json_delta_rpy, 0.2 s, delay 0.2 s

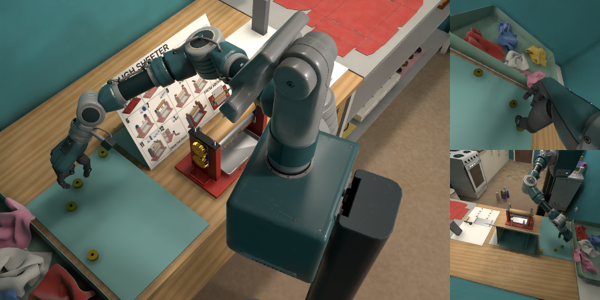R 619 -38 132, -1 0 -100, 44 90 0, 25, tips 15 19 124, 15 75 126, 6 43 73, -10 40 65, -21 39 59. Base. Camera -39 460 1220, 25 -55 -80, -91 -41 0

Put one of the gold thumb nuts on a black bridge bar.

{"arm": {"position": {"x": 8.9, "y": 10.2, "z": -23.4}, "grip": 0.30}}
